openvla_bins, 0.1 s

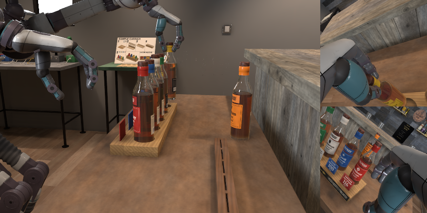R -218 -50 740, 33 89 31, 91 -39 14, 60, tips 21 18 153, 30 98 155, 6 98 155. L 38 -241 1191, 0 97 25, -98 6 -21, 17, tips 21 -38 153, 29 -75 154, 5 -77 154. Camera 335, 0 -97 -25

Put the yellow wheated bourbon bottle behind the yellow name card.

128 128 128 128 128 128 129 128 128 128 128 128 128 128 128 128 126 128 125 127 118 125 4 128 128 128 128 128 128 128 128 128
